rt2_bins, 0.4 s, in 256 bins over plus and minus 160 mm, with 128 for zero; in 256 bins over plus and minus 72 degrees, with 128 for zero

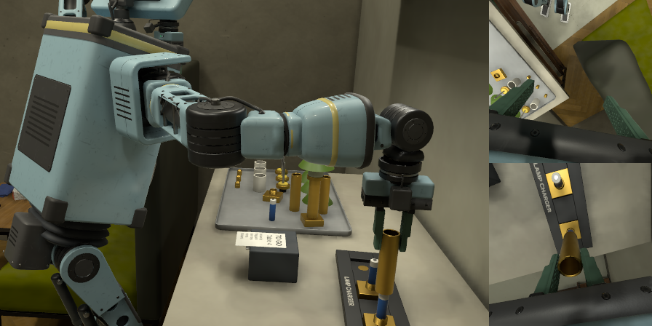R 200 -751 1014, 0 0 -100, 70 -72 1, 32. L 353 249 1213, 0 0 -100, 0 100 0, 110. Base. Camera -516 -1195 1382, 62 73 -28, 77 -64 4

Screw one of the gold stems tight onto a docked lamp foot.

0 128 128 120 128 128 128 200 128 128 128 128 128 128 0 128 128 128
